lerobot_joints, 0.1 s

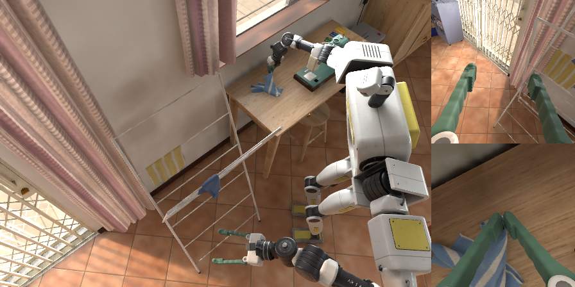R joints 23 54 14 56 -62 -43 97, 387 -815 815, 13 -22 -97, -87 -49 0, 3. L joints 127 93 -104 122 -32 -21 102, 605 519 1266, 91 -8 -41, -9 -100 0, 90. Torso joints 538. Camera 554 772 2408, 8 -51 -85, -99 -10 -4
{"right_j1.pos": 22.6, "right_j2.pos": 53.5, "right_j3.pos": 13.7, "right_j4.pos": 55.9, "right_j5.pos": -62.3, "right_j6.pos": -43.1, "right_j7.pos": 97.3, "right_grip.pos": 2, "left_j1.pos": 126.9, "left_j2.pos": 93.0, "left_j3.pos": -103.6, "left_j4.pos": 121.8, "left_j5.pos": -31.9, "left_j6.pos": -20.7, "left_j7.pos": 102.0, "left_grip.pos": 72, "t1.pos": 537.5}

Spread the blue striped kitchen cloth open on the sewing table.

{"right_j1.pos": 19.8, "right_j2.pos": 54.0, "right_j3.pos": 14.2, "right_j4.pos": 54.0, "right_j5.pos": -59.2, "right_j6.pos": -40.0, "right_j7.pos": 94.2, "right_grip.pos": 0, "left_j1.pos": 126.9, "left_j2.pos": 93.0, "left_j3.pos": -103.6, "left_j4.pos": 121.8, "left_j5.pos": -31.9, "left_j6.pos": -20.8, "left_j7.pos": 102.0, "left_grip.pos": 72, "t1.pos": 537.5}
